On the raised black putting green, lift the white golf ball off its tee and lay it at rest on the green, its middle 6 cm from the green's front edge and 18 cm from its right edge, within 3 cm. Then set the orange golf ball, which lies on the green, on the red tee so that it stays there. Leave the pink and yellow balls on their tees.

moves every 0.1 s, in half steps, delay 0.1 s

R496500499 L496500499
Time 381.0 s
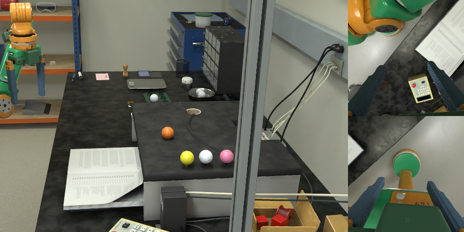C522 R382619512500600500440500420080e351584479 L400616556500600499560501580080e385582597

L498500499500498500500
L506500500499490498500
L518502497493474494500
L532506497489456488500
L548506500486440485500
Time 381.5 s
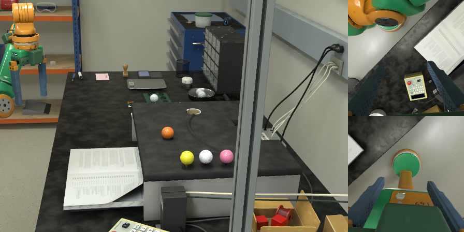C522 R381619512500600500440500420080e351584479 L404617556503600496548502587080e385583597

L563506506480426483500
L576506512474412482500
L587504522469400478500
L598502534465390477500
L605502548459386477500
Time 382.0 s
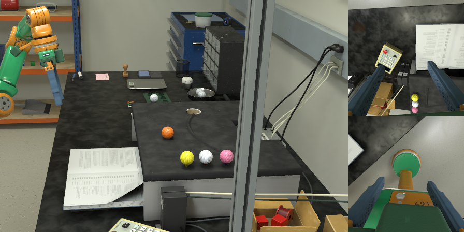C522 R382619512500600500440500420080e351584479 L424619560526595485473522594080e382586603

L604504563451384477500
L603506575447384476500
L598510584442386476500e483536530
L587512587439394475500e484540531
L576516586437402475500e484540526
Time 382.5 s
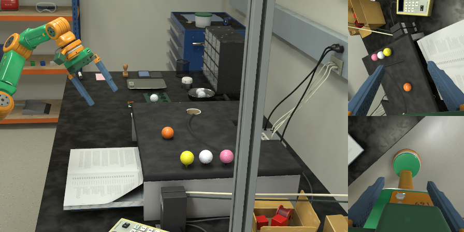C522 R381619512500600500440500420080e351584479 L452622579559580487420560505080e378594610

L567522581436410477500e485538523
L556526571438422477500e487538521
L545528559438432477500e490540520
L537532545439442480500e491536516
L530532532443454483500e492532512
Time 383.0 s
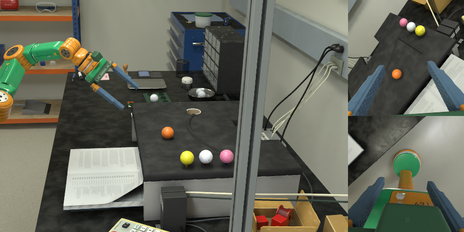C522 R381619512500600500440500420080e351584479 L469629597579561495459546421080e375605617

L523530520448464486500e497530510
L516528509453470488500e500528508
L511524503461478490500
L509518498469486493500
L504512495476490495500
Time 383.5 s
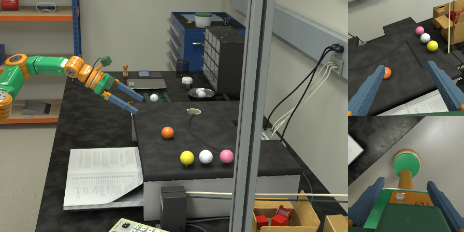C522 R381619512500600500440500420080e351584479 L475637601587549494488509401080e374613619

L501508496486494498500
hold
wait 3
L496498499
L494498498
L494498498
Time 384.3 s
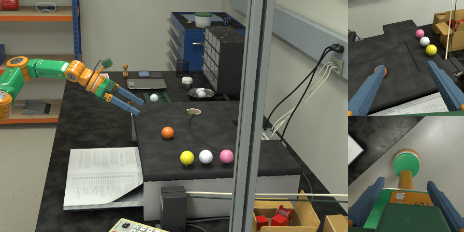C522 R381619512500600500440500420080e351584479 L476639601588547492491500400080e374615620

hold
hold
hold
R498508499e501508504 L496506499e500508500
R498524499e501524504 L496522499e500524500
R496538499e501538502 L498538499e500538500
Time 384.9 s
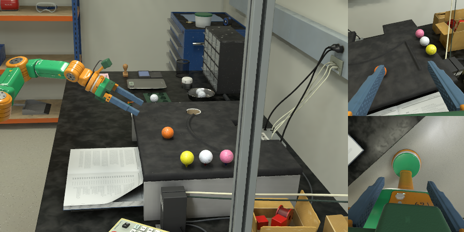C522 R382620512500600500440500420080e351585479 L475639600588547492491500400080e374615620

R496546499e502544499 L498546499e502544501
R496548499e502544499 L498546499e500544500
R496542499e501542502 L496540499e500542500
R496528499e500534508 L496526499e500536500
L496510499
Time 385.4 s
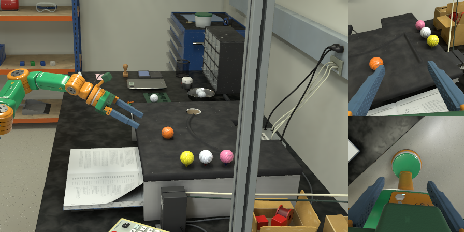C522 R381632512500600500440500420080e351596478 L476651601588547492491500400080e374626620

hold
hold
R498502499
hold
L501500496500500500497
L509498484501498498500
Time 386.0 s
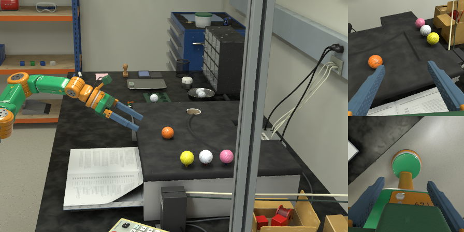C522 R382633512500600500440500420080e351598479 L475652601588547493491500400080e374629620

L516496474501496498495
L523494465501496498500
L529494461499496498497
L534496458499494498500
L539496460501494498497
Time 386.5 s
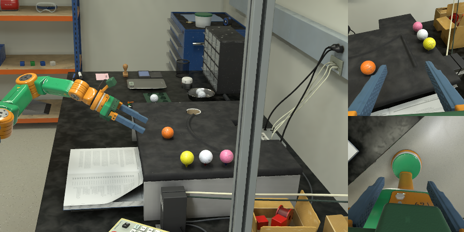C522 R382633512500600500440500420080e351598479 L481651593588547495495500400072e383629619

L543496461501494498500
L545498461499492498500
L549500463499492496500
L552502466501492496495
L552504472501492496500
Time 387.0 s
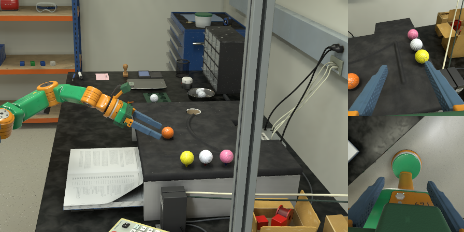C522 R382633512500600500440500420080e351598479 L494651583589546501501500400069e401634613

L552506474499492496500
L551506478499492496500
L552508480501492496500
L551508484501492496500
L547510489501492496500
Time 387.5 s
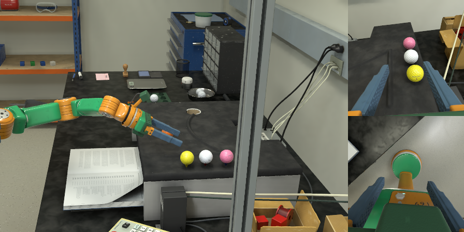C522 R382633512500600500440500420080e351598479 L509654576589545508509500400064e416642600

L543512494501494496500
L540514498501494496500
L535514500501496496500
L530516503501498496500
L526516504
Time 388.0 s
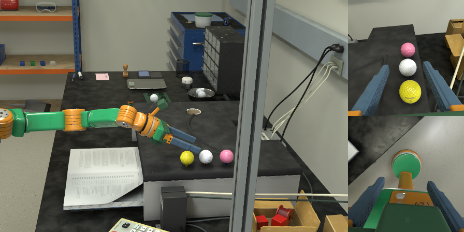C522 R382633512500600500440500420080e351598479 L522658574589543514515500401064e424645588

L520516502
L516514501
L512508502
L504502501
hold
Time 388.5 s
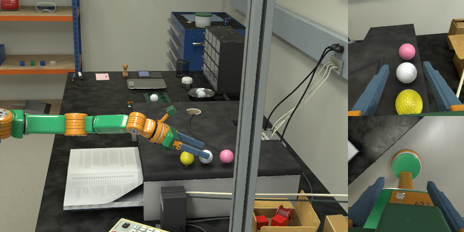C522 R382633512500600500440500420080e351598479 L528662574589542514516500401064e426645581

L496498501
hold
L498500501500500500497
L501508502
L503516503500500500494
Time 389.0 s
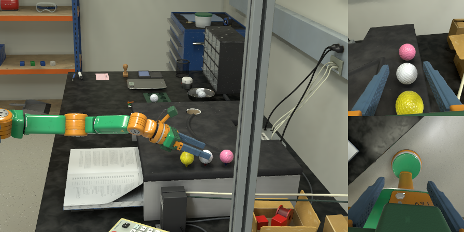C522 R382633512500600500440500420080e351598479 L529663575589542514516500401061e426645580

L504520501
L504518501500500500496
L502514501
L500508500
hold
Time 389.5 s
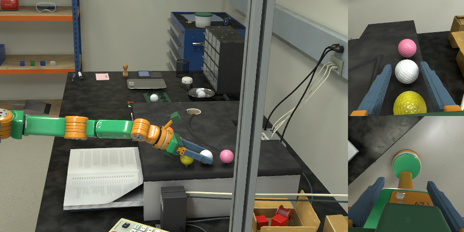C522 R382633512500600500440500420080e351598479 L531668575589543514516500401054e427646576

L494500498
hold
hold
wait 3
L494496500
hold
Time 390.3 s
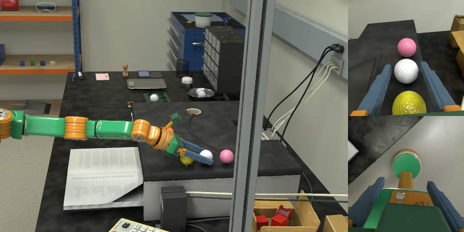C522 R382633512500600500440500420080e351598479 L531668575589543514516500401054e427646576

L494498500
hold
L494498498501500498496
hold
L496500499
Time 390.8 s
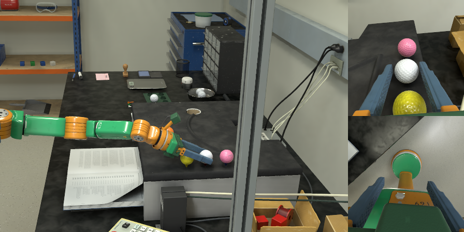C522 R382633512500600500440500420080e351598479 L531668575590542514516500401050e427646576

L496500499500500500496
hold
L494498500500500500496
hold
L494498500500500500496
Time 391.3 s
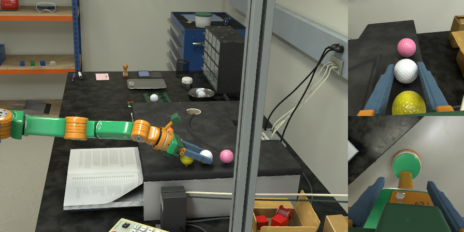C522 R382633512500600500440500420080e351598479 L531668575590542514516500401042e427646576

hold
L496498499
hold
hold
L494492498
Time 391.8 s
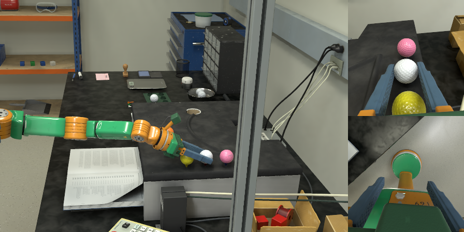C522 R382633512500600500440500420080e351598479 L532668575590542514516500401041e427646576

L494486498
L494478500
L492474500
L489470501
L489468501
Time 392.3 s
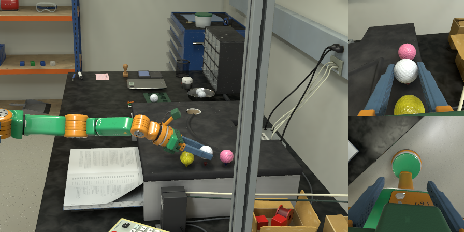C522 R382633512500600500440500420080e351598479 L531664575589542514516500401041e427645576

L488474507499498502500
L484480512
L479482515499498504500
L473482519498498506500
L468482522498498506500
